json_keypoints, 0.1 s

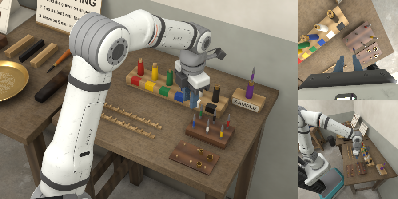R 401 -366 124, 1 0 -100, -92 -39 -1, 27. Base. Camera -566 -135 1039, 73 -8 -68, -12 -99 -1
{"arm": {"points": [400.8, -366.8, 243.7, 423.0, -357.4, 123.9, 380.0, -375.4, 123.6]}, "base": [0.0, 0.0, 0.000]}

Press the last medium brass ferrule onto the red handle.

{"arm": {"points": [337.8, -369.4, 230.5, 360.6, -365.6, 110.6, 315.4, -371.3, 110.5]}}
